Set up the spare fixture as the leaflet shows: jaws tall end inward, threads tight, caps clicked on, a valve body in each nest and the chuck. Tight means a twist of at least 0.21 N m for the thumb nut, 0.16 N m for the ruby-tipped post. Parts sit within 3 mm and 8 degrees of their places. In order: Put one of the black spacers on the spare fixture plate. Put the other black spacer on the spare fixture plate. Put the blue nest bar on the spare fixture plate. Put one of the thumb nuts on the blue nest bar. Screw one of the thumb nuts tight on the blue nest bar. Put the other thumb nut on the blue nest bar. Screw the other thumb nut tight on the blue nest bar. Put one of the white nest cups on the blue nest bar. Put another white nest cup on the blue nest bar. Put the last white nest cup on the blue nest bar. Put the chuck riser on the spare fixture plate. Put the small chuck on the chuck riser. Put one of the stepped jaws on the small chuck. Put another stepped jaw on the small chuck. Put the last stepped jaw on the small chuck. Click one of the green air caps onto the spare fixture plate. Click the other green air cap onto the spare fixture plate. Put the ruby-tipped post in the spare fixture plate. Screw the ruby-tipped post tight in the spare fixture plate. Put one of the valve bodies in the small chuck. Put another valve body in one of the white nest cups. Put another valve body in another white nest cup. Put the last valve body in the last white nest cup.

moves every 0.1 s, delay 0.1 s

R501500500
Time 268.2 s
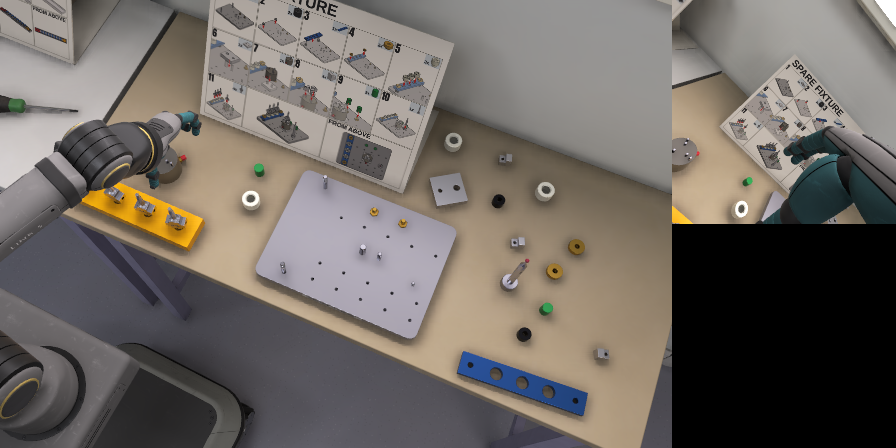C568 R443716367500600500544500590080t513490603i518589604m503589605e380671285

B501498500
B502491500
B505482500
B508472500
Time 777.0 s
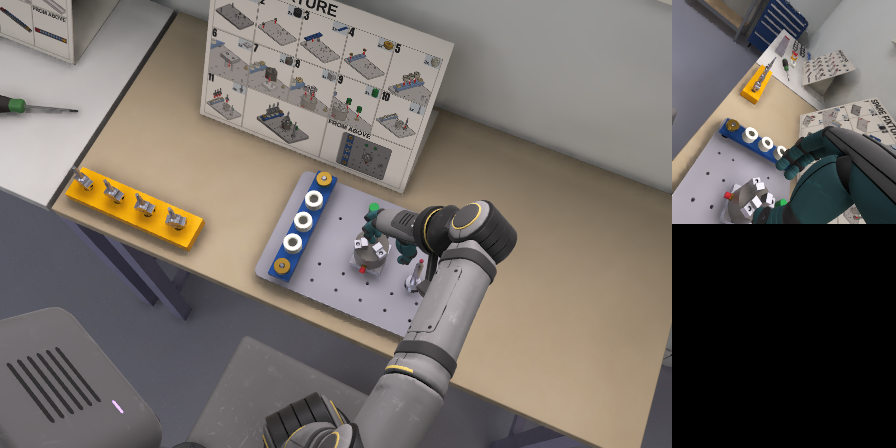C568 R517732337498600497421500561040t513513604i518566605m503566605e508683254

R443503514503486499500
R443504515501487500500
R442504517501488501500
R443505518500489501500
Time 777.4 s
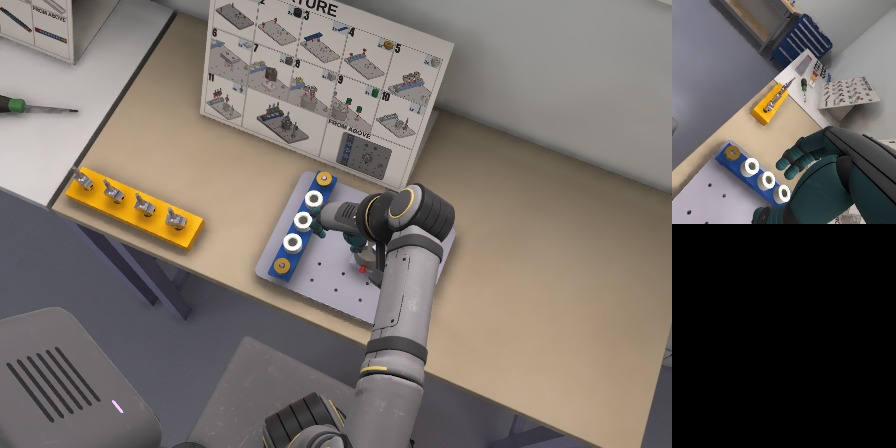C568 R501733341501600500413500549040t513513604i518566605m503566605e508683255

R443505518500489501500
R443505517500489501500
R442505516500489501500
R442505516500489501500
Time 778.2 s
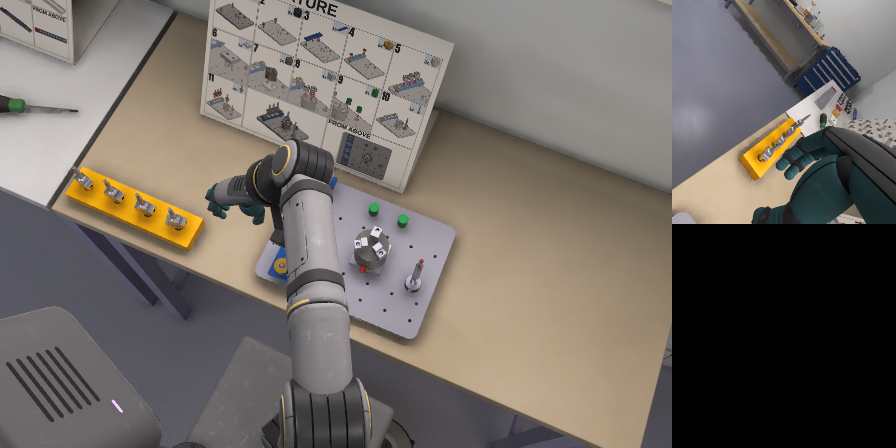C568 R463736352501600500403501525040t513513604i518566605m503566605e498679271

R447517518500492501500
R450523518500495501500
R455530517
R461534515
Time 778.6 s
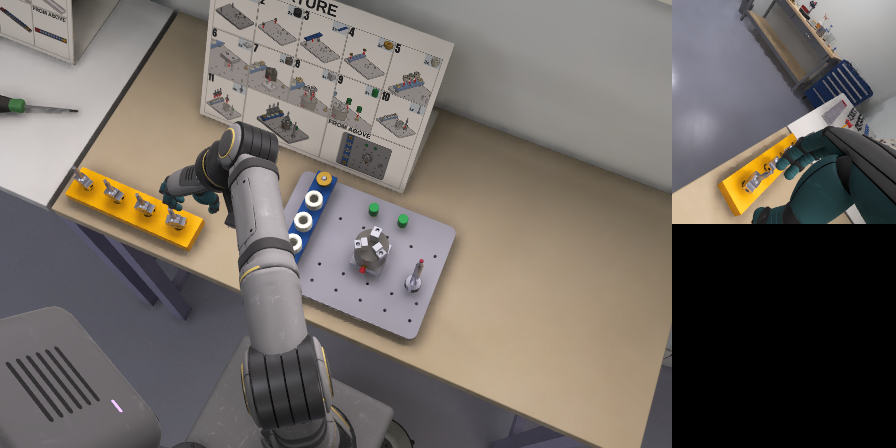C568 R446741357500600500401501515040t513513604i518566605m503566605e488680281

R472536511
R482536507e480507514
R492534503
R497530501
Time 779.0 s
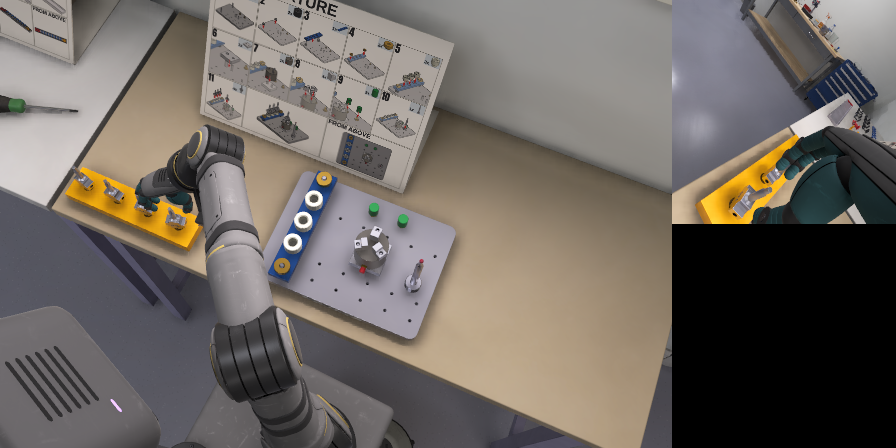C568 R434754362500600500401500515040t513513604i518566605m503566605e479683289

R500524501
R501518500
R502511500
hold
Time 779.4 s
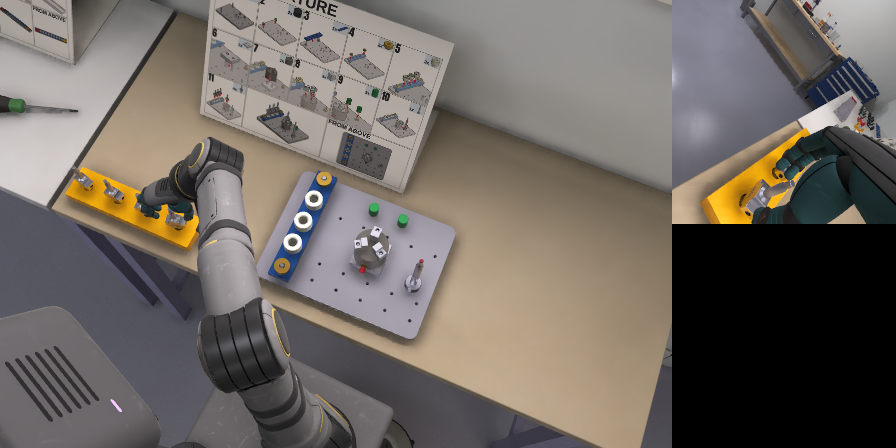C568 R433762362500600500401500515040t513513604i518566605m503566605e477684291

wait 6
R502499500
hold
hold
R501503500
R501507500
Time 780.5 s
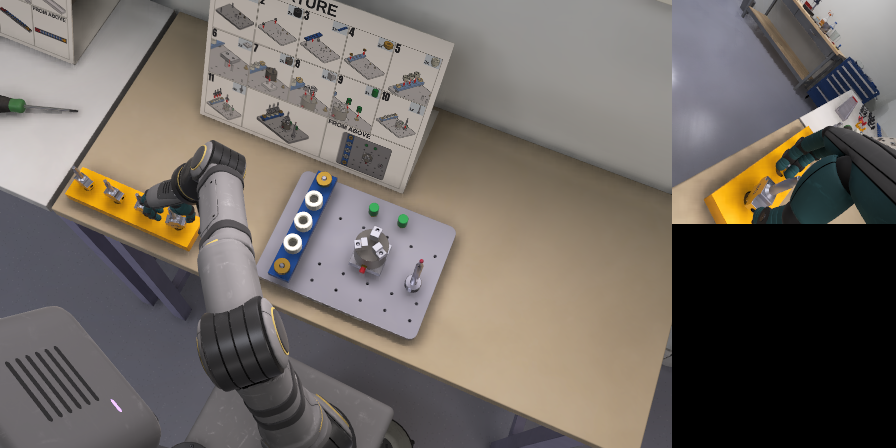C568 R434763362500600500401500515040t513513604i518566605m503566605e477684291

R500510501500501500500
R501511501
R501510501
R501509500
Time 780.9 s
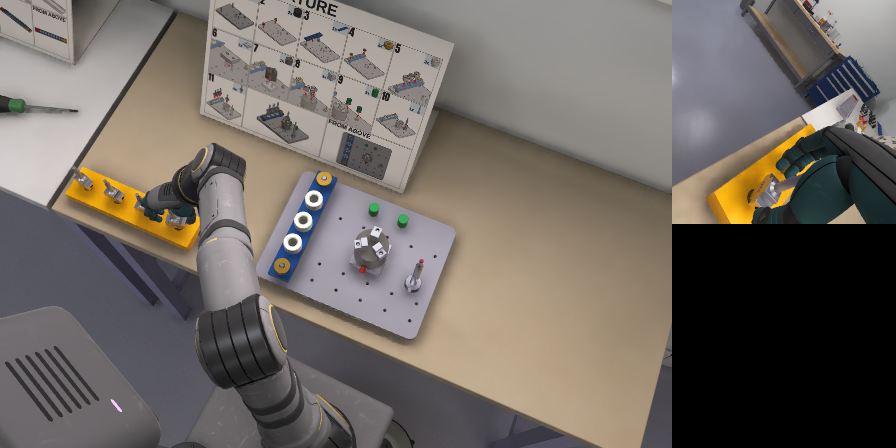C568 R434765362500600500401500516040t513513604i518566605m503566605e476684292

R501507500
R500505500
R501503500
hold
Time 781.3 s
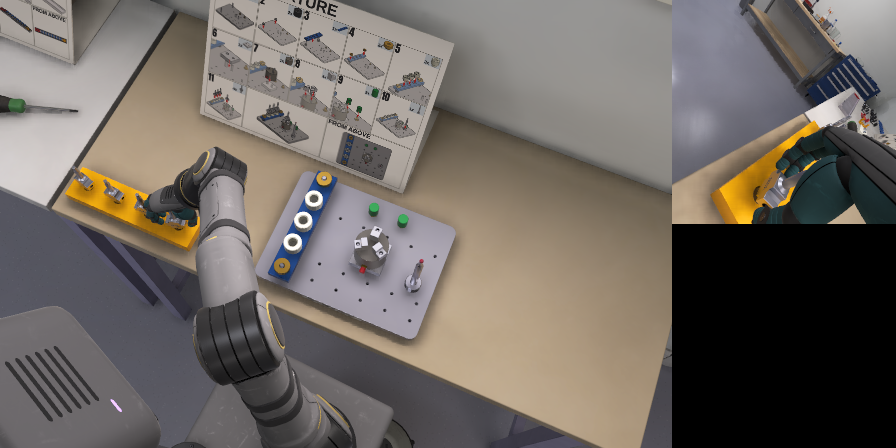C568 R434768362500600500401500516040t513513604i518566605m503566605e476685293

hold
hold
Rt500505500i500494500m500494500
Rt501510500
hold
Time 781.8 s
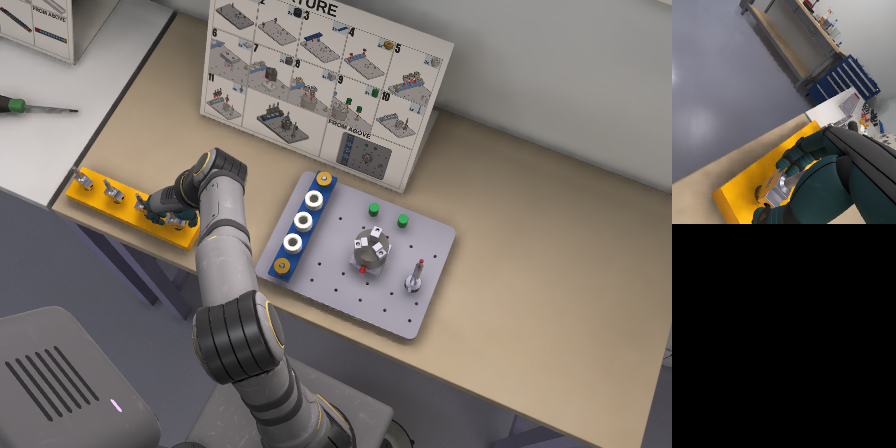C568 R434768362500600500401500516035t513515604i518563605m503563605e475685293

Rt501508500
Rt501511500i500496500m500497500
Rt501513499i500494500m500495499
Rt501516498i500493500m500493499
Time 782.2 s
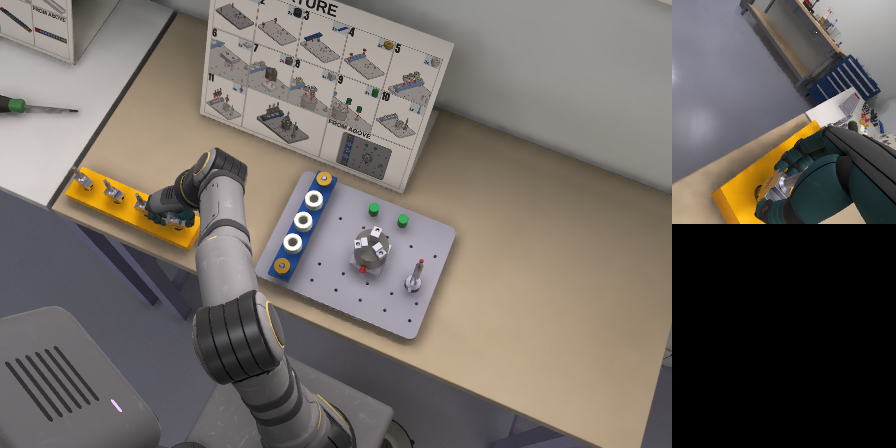C568 R434768362500600500401500516030t514519605i518562606m503562606e475685293

Ri500491499m500491498
Rt500513498i500490498m500490497
Rt500510498i500491498
hold
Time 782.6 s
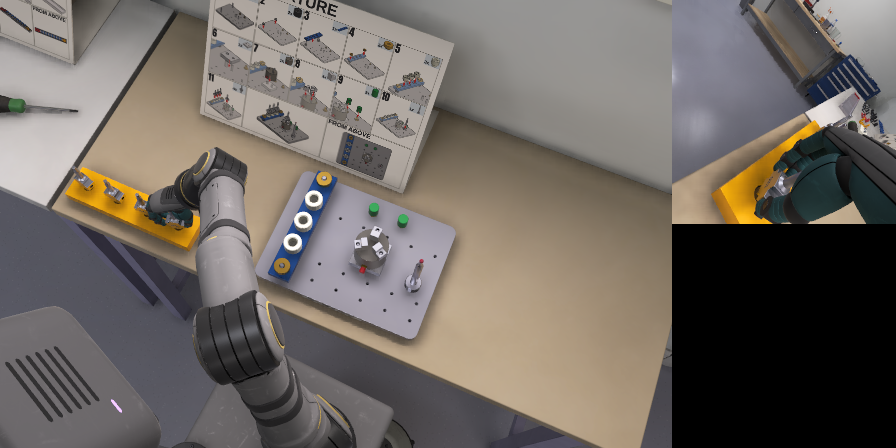C568 R434768362500600500401500516029t514520606i518561606m503561606e475685293

hold
R501497500
R501493500
R501488500
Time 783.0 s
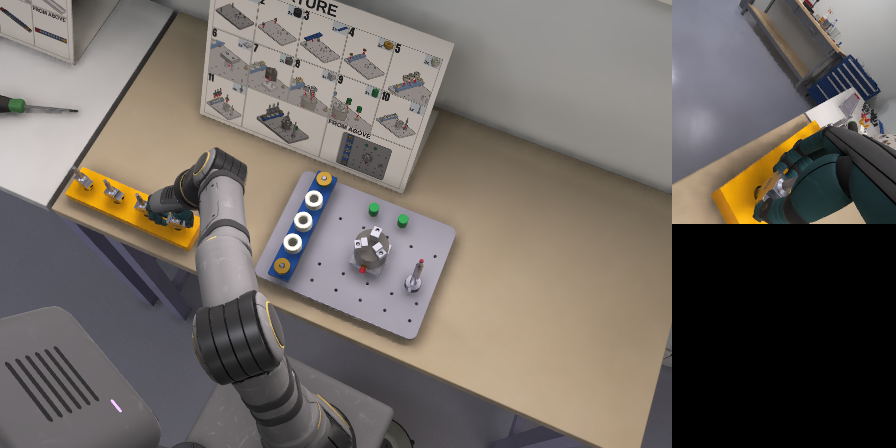C568 R434768362500600500401500516029t513518606i518560606m503559605e476685293

R501482500
R501477500
R503472500
R508468499500501500500
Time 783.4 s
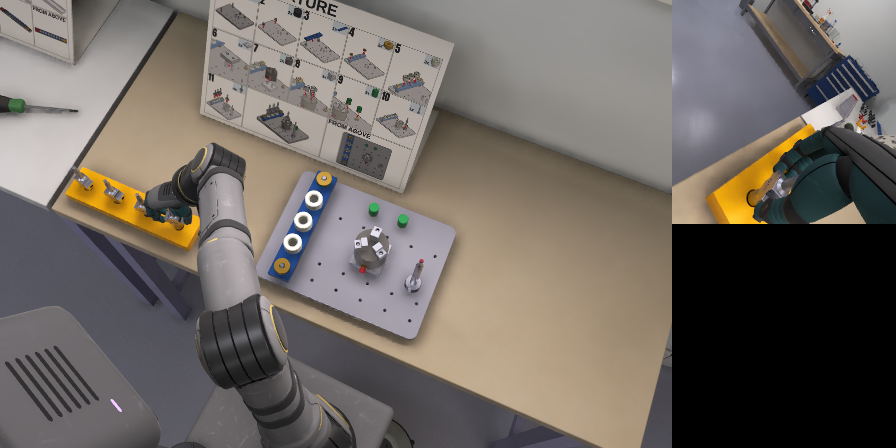C568 R434763362500600500401500516029t513517606i518560606m503559605e477684291

R515465498
R525465496500502500500
R534466495500503500500
R541467494500504500500
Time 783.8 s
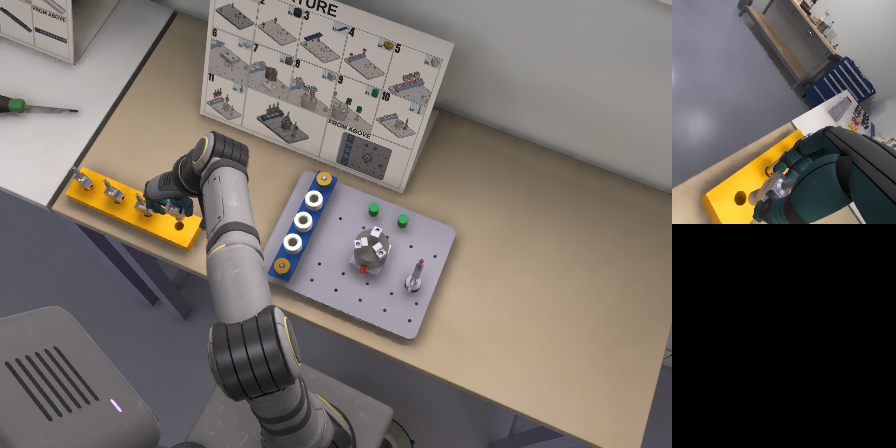C568 R438752361500600500401500517029t513517606i518560606m503559605e483681286

R546468494499504500500
R551470493499504500500
R554473493499504500500
R556480492500505500500
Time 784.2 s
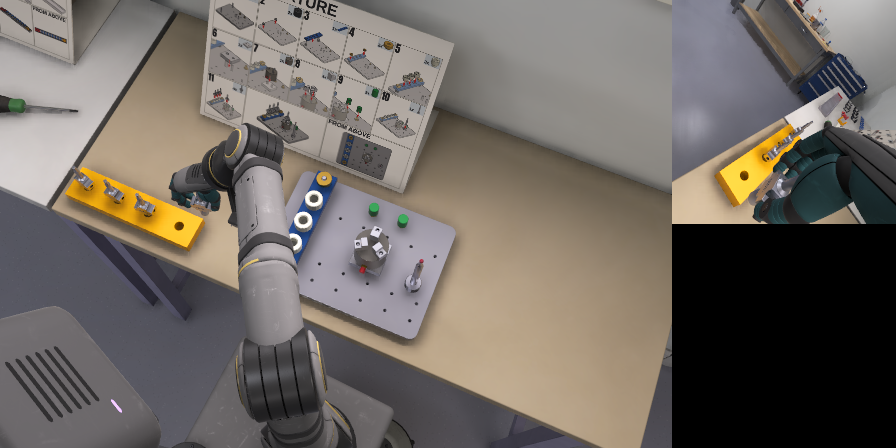C568 R453742359500600500402500522029t513517606i518560606m503559605e491679280

R557487492500505500500
R558493491500505500500
R559496491500505500500
R559497491500505500500
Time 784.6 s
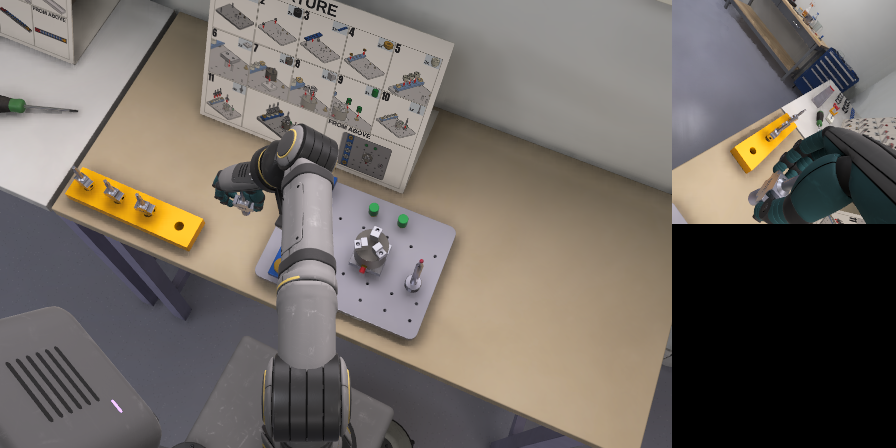C568 R469738357500600500404499526029t513517606i518560606m503559605e495679276

R558498492499505499500
R558498492499505499500
R558498493499505499500
R557499492500504500500
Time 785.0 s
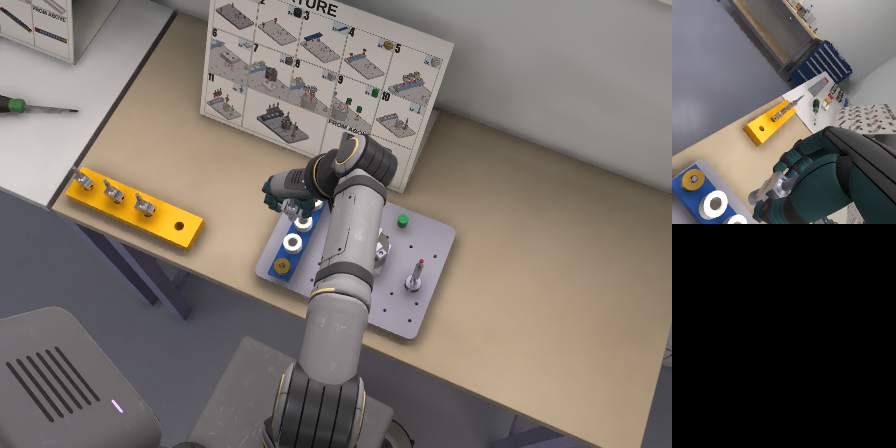C568 R488737354500600500405500532029t513517606i518560606m503559605e498679273

R554500492500503500500
R549501492500502500500
R545503492
R539504492
